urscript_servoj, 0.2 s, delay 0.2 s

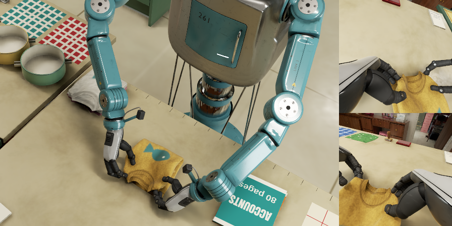R joints 80 16 -110 66 65 -24 81, 581 -9 814, -16 51 -85, 98 1 -18, 31, tips 15 24 124, 21 70 125, 4 70 125. L joints 65 21 -71 37 109 -57 29, 581 117 823, -39 -79 -47, -77 0 64, 31, tips 15 -24 125, 21 -70 125, 4 -70 125. Torso joints 324. Base. Camera 1328 477 2166, -57 -29 -77, -54 84 9
servoj([1.3915, 0.2852, -1.9262, 1.1483, 1.1376, -0.4262, 1.4180]) # right
rq_move(171) # right
set_thumb([0.015, 0.024, 0.124]) # right
set_index([0.021, 0.070, 0.125]) # right
set_middle([0.004, 0.070, 0.125]) # right
servoj([1.1285, 0.3631, -1.2426, 0.6457, 1.9096, -0.9896, 0.5131]) # left
rq_move(174) # left
set_thumb([0.015, -0.024, 0.125]) # left
set_index([0.021, -0.070, 0.125]) # left
set_middle([0.004, -0.070, 0.125]) # left
set_torso([0.324])
set_base([0.000, 0.000, 0.0000])

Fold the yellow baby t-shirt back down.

servoj([1.3905, 0.2901, -1.9237, 1.1592, 1.1220, -0.4308, 1.4321]) # right
rq_move(196) # right
set_thumb([0.015, 0.028, 0.125]) # right
set_index([0.021, 0.065, 0.125]) # right
set_middle([0.004, 0.065, 0.125]) # right
servoj([1.1275, 0.3622, -1.2441, 0.6536, 1.9054, -0.9845, 0.5216]) # left
rq_move(203) # left
set_thumb([0.015, -0.030, 0.125]) # left
set_index([0.021, -0.066, 0.125]) # left
set_middle([0.004, -0.065, 0.125]) # left
